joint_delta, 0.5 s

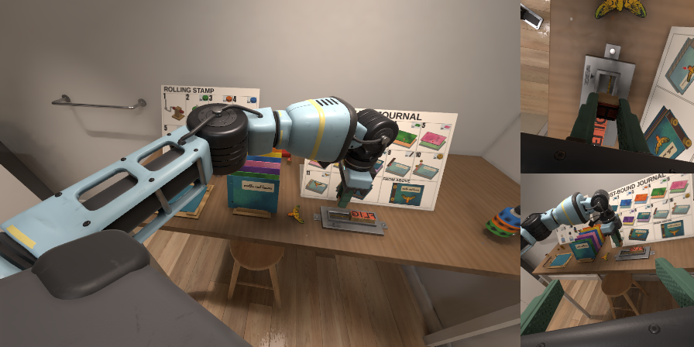R joints 30 49 63 143 -60 87 12, 295 -319 319, 62 73 -28, 71 -68 -21, 110. L joints 122 4 -98 57 -81 87 161, 602 19 82, -2 1 -100, 95 32 -2, 23. Torso joints 408. Base. Head 30 40. Camera 187 42 466, 67 38 -64, 50 -87 0

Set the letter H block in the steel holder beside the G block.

R500499500500500500500500 L465457487445482468514477 B500500500 E500500
